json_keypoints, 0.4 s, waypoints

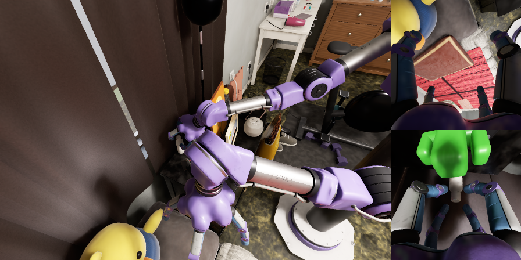R 885 -163 842, 55 -23 -80, 79 45 41, 60, tips 0 -40 179, 40 0 179, 0 40 179, -40 0 179. L 759 298 1007, 8 19 -98, -24 -95 -20, 195, tips 0 110 179, 110 0 179, 0 -110 179, -110 0 179. Camera 743 452 1568, 7 -67 -74, -100 -4 -6
{"right": {"points": [818.6, -136.2, 938.5, 853.2, -181.4, 825.5, 916.3, -145.0, 858.6], "thumb": [0.0, -39.7, 179.1], "index": [39.9, 0.0, 178.9], "middle": [0.0, 39.9, 178.9], "ring": [-39.9, 0.0, 178.9]}, "left": {"points": [749.3, 275.2, 1124.5, 732.6, 195.5, 985.3, 784.6, 400.0, 1028.6], "thumb": [0.0, 109.8, 178.8], "index": [109.9, 0.0, 178.8], "middle": [0.0, -109.9, 178.8], "ring": [-109.9, 0.0, 178.8]}}

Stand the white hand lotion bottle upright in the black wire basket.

{"right": {"points": [820.1, -136.6, 923.0, 853.4, -180.9, 809.2, 917.6, -145.1, 842.7], "thumb": [0.0, -40.5, 178.5], "index": [39.7, 0.0, 178.6], "middle": [0.0, 39.7, 178.6], "ring": [-39.7, 0.0, 178.6]}}
